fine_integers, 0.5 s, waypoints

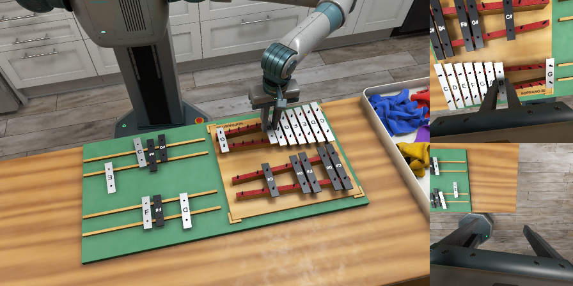R 480 -363 1141, 0 0 -100, 0 -100 0, 128. L 454 436 882, 0 0 -100, 14 -99 0, 21. Base. Camera 1095 259 1727, -57 1 -82, 6 100 -3
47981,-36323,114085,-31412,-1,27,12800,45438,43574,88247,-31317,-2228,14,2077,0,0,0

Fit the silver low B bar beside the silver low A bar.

47999,-36326,114076,-31403,-2,35,12800,45433,43523,87188,-31304,-2221,-5,0,0,0,2
